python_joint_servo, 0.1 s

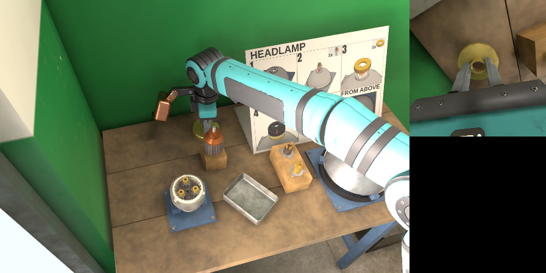R joints 0 22 85 0 73 -54, 862 6 32, 0 0 -100, -82 58 0, 30. Camera 368 414 813, 47 -38 -80, -64 -77 -1
arm.servo_j([-0.007, 0.375, 1.491, 0.000, 1.272, -0.950])
arm.gripper.move(0.030)

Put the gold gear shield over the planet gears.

arm.servo_j([-0.008, 0.373, 1.482, 0.000, 1.283, -0.949])
arm.gripper.move(0.000)
